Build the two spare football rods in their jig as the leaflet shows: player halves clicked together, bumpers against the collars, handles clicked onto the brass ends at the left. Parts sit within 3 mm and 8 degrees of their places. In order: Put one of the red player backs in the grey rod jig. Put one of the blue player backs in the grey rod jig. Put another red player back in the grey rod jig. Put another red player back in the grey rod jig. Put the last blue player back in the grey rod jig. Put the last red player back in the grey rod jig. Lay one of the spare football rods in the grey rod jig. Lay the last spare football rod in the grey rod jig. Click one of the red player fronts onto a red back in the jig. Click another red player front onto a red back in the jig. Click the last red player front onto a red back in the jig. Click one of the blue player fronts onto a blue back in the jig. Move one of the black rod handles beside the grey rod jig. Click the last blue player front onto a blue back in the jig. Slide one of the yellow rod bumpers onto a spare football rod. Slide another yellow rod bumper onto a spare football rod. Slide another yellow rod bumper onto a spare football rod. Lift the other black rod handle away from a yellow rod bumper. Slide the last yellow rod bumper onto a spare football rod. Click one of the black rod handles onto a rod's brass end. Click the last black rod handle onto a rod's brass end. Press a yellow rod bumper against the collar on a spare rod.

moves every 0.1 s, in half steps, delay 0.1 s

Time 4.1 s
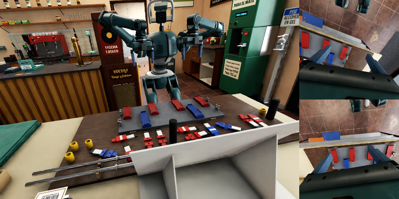C525 R483537471500600499595500532110e424468515 L561536483500600500595500531110e618497529

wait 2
R496498500500504500500
R491496499500508500500
R487494499497512499500
R480494499497518499500
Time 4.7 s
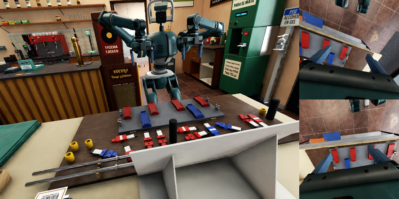C525 R481536470500600498596500527110e422468516 L561536483500600500595500531110e618497529

R474492499497524499500
R471490498499528498500
R465490498499532496500
R461490499499536496500e474506529
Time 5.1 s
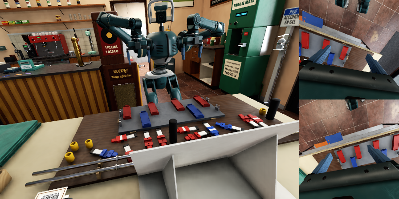C525 R475534470502600497600498506110e418469521 L561536483500600500595500531110e618497529

R460490502498540494500e472506534
R459492505500544494500
R458494507501548491500
R458496507501552491500
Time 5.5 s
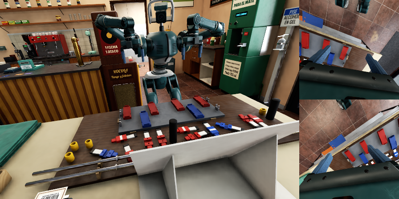C525 R466533471506600495596493474110e411472528 L561536483500600500595500531110e618497529

R459498509503554490500
R462502512504554488500
R467506514507554485500e465540532
R473510514510554486500e467546525
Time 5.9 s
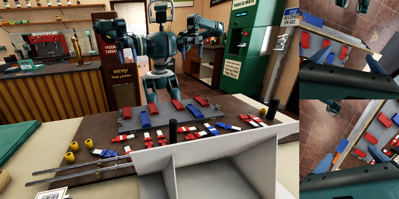C525 R457533473514599494576485437110e403479536 L561536483500600500595500531110e618497529

R478512515511556485500e470548522
R485514516513556484500e471550519
R494518517517554483500e473554514
R504520516519552482500e477558507
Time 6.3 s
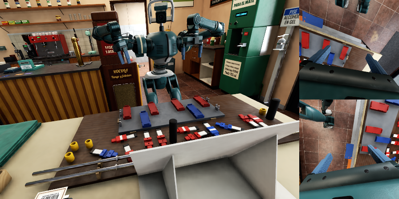C525 R454536477525597496542485410110e397490540 L561536483500600500595500531110e618497529

R511520513520550484500e481558501
R518520513522546485500e486556492
R526520512524544485500e492556484
R532516512526542488500e494556479
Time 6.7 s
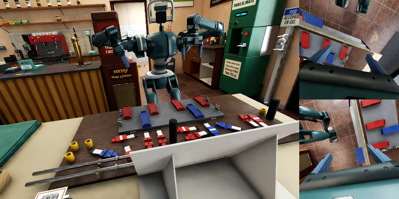C525 R457541480536593500507498400110e394502539 L561536483500600500595500531110e618497529

R538514511524540491500e501550470
R543510512526536495500e503544467
R545508511525534497500e508538459
R547506510523532500500
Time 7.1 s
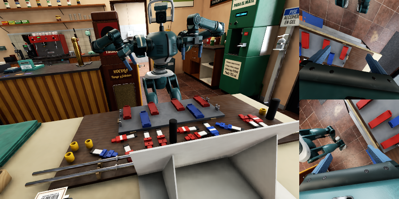C525 R466543482542591507479517404110e394512532 L561536483500600500595500531110e618497529

R545502511523530504500
R543500512522528507500e519518453
R542498510519526510500e520504456 Le500496500
R538496511518526513500e521494458 Le501498502
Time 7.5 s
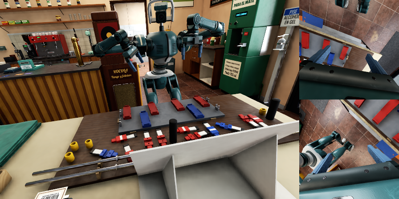C525 R476543484540591512459530414110e398516522 L561536483500600500595500531110e618497529

R538492511514528516500e524492457
R534490511513530519500e526484456 Le498498501
R527492509510528520500e525476463
R521492509505526519500e524476467
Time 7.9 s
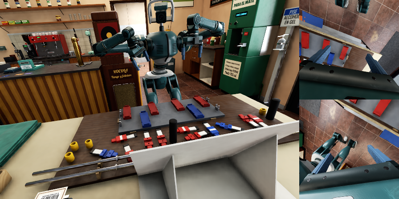C525 R483542486530594514438530427110e403513513 L561536483500600500595500531110e618496530

R517492506503526520500e520470473
R513492506503526520500e521470475
R508492505501526519500e520472480
R506492504498524518500e518468485
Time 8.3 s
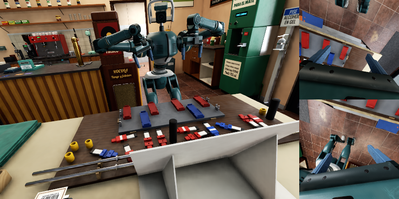C525 R486540488519598511422521442110e408507508 L561536483500600500595500531110e618496530

R503492501496524517500e515466490
R500492500496522517500e512466493
R498492501495520515500e514472493
R498492501496518512500e511474496
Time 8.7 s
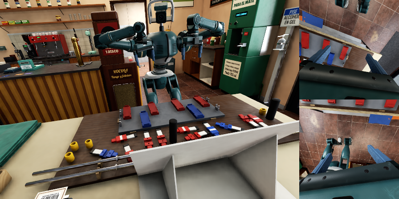C525 R486538488508600505411509456110e411500506 L561536483500600500595500531110e618496530

R497494499495516510500e509480496
R497494499495514508500
R497494499496512508500e506482500
R497496499498510505500
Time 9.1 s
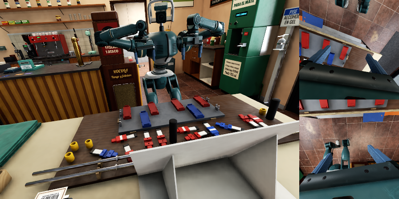C525 R485537488502600501406502465110e413496505 L561536483500600500595500531110e618497530

R498498501497506503500
R498500501499502503500
hold
hold
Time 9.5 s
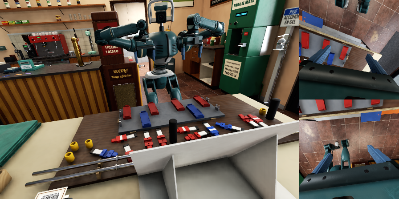C525 R485537488500600500405500468110e413495505 L561536483500600500595500531110e618497530

hold
B502498499
B507494498
B514488496
B520482493
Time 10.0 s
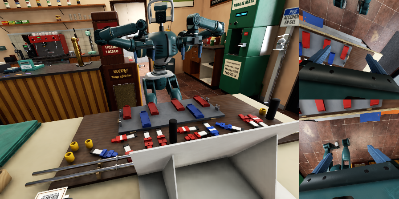C525 R483536485500600500405500469110e411495502 L559536480500600500595500531110e616497525

B525477491
B529474490
B533470489
B537467488
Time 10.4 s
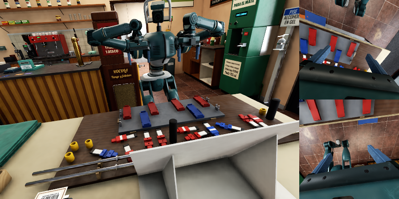C525 R474536471500600500404500472110e402495491 L549536463500600500596500528110e607497507

B539464487
B540463486
B540463486
B540463486
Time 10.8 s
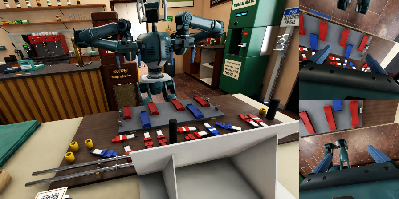C525 R459537451500600500403500476110e389495474 L534536441500600500597500524110e594497483

B539465487
B537467488
B534470489
B529473490
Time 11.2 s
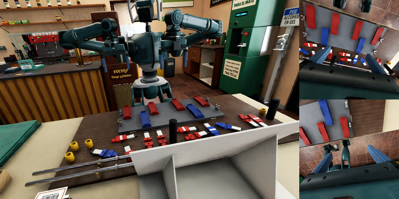C525 R445537433500600500402500479110e376495459 L520536420500600501598499520110e582497460

B525477491
B520482493
B514488495
B508493497
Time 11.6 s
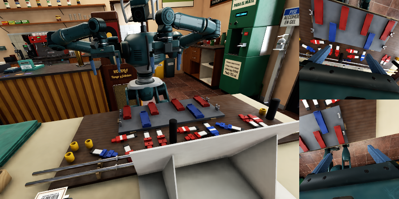C525 R437537424500600500402500481110e368495451 L511536409501600501598499518110e574497447

hold
hold
hold
hold
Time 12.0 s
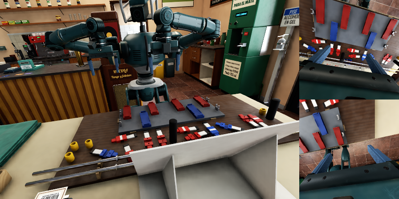C525 R437536424500600500402500482110e368495451 L511536409500600500598500518110e573497447

hold
R500510487500498500460 L511514489500496500460
R501520470500496500460 L524530478500488500460
R502538442500486500460 L542556459500466500460
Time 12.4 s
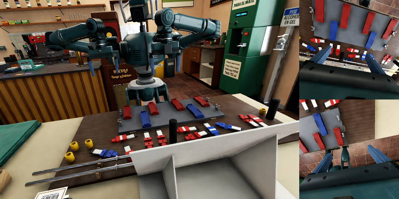C525 R437539421500600500402500480100e368495450 L513539406500600500598500522097e575498447

R501554418500474500460 L558574444500442500460
R500564404499462498460 L563582440500426500460
R500568397497456499460e530514461 L560578443498420501460
R499568396497450499463 L555572447498420501466
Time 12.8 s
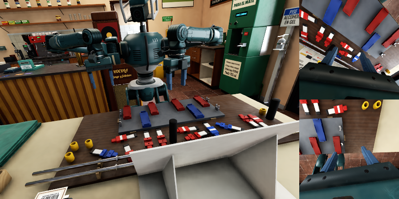C525 R437552401500600501410500456064e374499442 L525556394500600501574500567061e579506447

R501568395497446499500 L553570448500418500500
R501568395497444499500 L553570448499418498500
R501568395497444499500 L553572448497420499500
R501570393496446501500 L557576447498418501500
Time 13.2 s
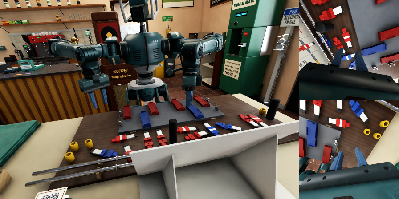C525 R437566379500600501435501424036e384504431 L537571383500600500522500597036e578514446

R501570393496448501500 L557582447498420501500
R501572395497450499500 L544586458500432500500
R501572406497456499500 L526582473500448500500
R501572435497466499500 L512562487497472499500
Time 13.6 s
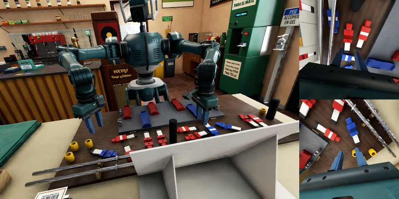C525 R437582357500600500466500406036e400514421 L546589374500600501472499596036e572524443

R500568466496476500500 L503538497497490499500
R499552485 L498518501
R500532496498496501500
R502514499
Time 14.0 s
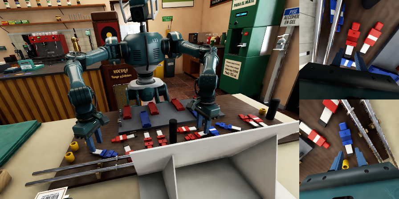C525 R437593353500600499477499403036e406521419 L547594373500600500467500594036e571526443

R500504500
hold
hold
R498508501 L500508500
R498518501 L498516501
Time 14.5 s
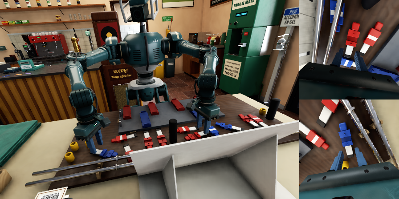C525 R437594353500600499477499403036e406521419 L547595373500600500467500595036e571526443

R498528501500502500500 L496526501
R498530501 L497526499
R498522501 L499522498
R500512500 L500514500
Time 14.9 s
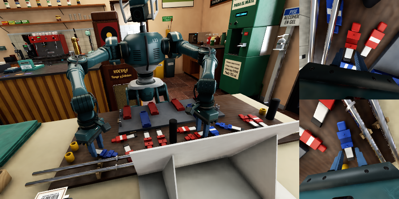C525 R436600353500600499476499403036e406524419 L546600373500600500467500595036e570529443

R502506499
hold
hold
R501500502500500500464 L500500500500500500464
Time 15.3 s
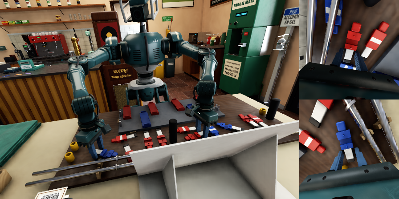C525 R436601353500600499476499403036e407525419 L546601374500600500467500595036e570530443

hold
hold
hold
hold
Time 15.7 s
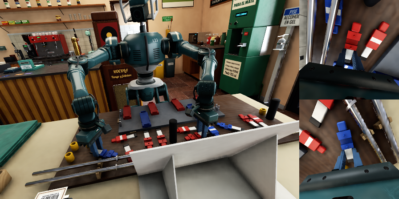C525 R436601353500600499476499403020e407525419 L546601374500600500467500595021e570530443

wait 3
R500484500e499482498 L500480500
R503466503500502500500e492472501 L502460506500498500500
R517448522500514500500 L511444534500482500500
R534440545502526499500 L519442568500464500500
